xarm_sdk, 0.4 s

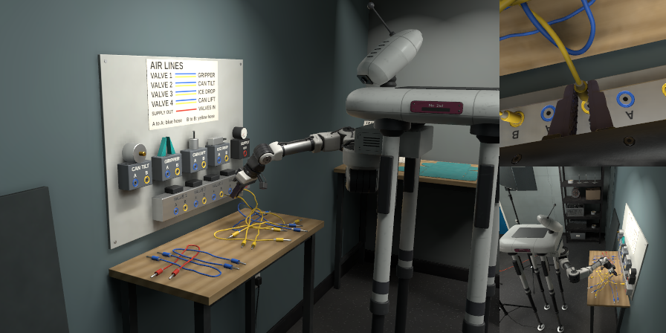R 786 -55 998, 60 0 -80, 0 100 -1, 14. Base. Camera -270 1587 1491, 50 -84 -19, -86 -51 0
arm.set_servo_cartesian([785.6, -55.1, 997.9, -179.5, 37.0, -179.6])
arm.set_gripper_position(105)
base.move(0.0, 0.0, 0.0)

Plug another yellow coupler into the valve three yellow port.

arm.set_servo_cartesian([802.9, -55.1, 998.2, -179.5, 37.0, -179.5])
arm.set_gripper_position(0)
